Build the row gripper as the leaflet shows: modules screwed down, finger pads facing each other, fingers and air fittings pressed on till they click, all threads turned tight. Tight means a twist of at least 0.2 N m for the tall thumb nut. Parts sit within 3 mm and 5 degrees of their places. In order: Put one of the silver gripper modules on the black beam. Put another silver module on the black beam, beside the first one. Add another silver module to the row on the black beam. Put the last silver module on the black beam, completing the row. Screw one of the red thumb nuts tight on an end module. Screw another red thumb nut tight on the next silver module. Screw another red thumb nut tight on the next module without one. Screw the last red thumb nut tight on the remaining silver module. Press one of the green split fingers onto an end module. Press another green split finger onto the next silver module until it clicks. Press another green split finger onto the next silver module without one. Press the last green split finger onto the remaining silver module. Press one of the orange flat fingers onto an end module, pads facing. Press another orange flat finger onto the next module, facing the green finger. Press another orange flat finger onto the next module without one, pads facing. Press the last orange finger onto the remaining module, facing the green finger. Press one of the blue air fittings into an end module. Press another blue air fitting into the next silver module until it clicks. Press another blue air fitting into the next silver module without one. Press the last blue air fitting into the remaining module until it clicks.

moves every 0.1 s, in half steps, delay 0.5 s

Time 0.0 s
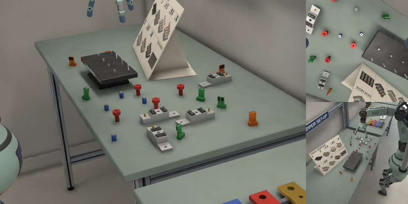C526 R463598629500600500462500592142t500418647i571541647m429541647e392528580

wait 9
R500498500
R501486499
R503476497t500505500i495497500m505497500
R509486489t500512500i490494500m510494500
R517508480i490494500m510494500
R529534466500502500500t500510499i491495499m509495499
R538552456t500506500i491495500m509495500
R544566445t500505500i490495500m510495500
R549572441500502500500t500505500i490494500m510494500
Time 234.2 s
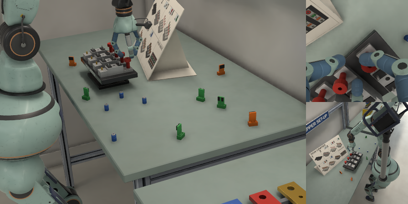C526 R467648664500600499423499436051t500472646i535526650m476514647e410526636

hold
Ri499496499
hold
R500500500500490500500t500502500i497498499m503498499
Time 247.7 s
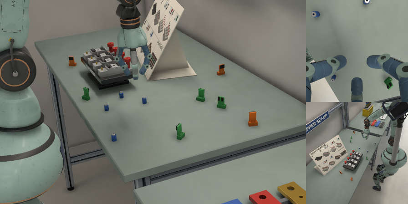C526 R477639598502600501596498471035t500474646i522512647m479512646e413523570

R475510523499428499500
R473510524497428497500
R474508525497430497500
R476508524497430497500
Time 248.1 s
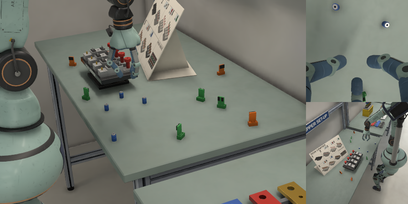C526 R472641603503600501597497524035t500474646i522512647m479512646e411523570

R476508524499428499500
R476508524497428497500
R475508523497430497500
R473508524497428497500
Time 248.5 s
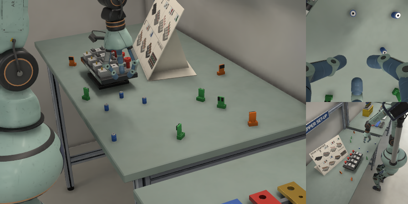C526 R466643608505600502570495571035t500474646i522512647m479512646e410523570

R475508523497428497500
R476508524497428497500
R475508523496428496500
R475510523496430496500
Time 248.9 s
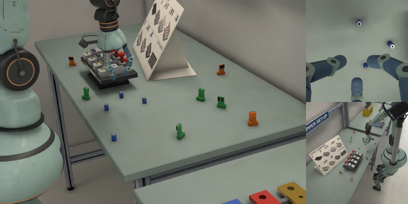C526 R461644613506600502523497597035t500474646i522512647m479512646e409523570

R473510524496428496500
R474508525495430497500
R474508525495428497500
R475508523496430496500
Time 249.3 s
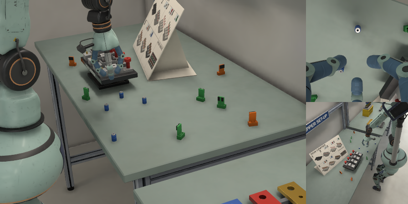C526 R455646618507600503469499595035t500474646i522512647m478512646e409523571

R475508523496430496500
R475508523495430497500
R476508524493428495500
R476510524493428495500
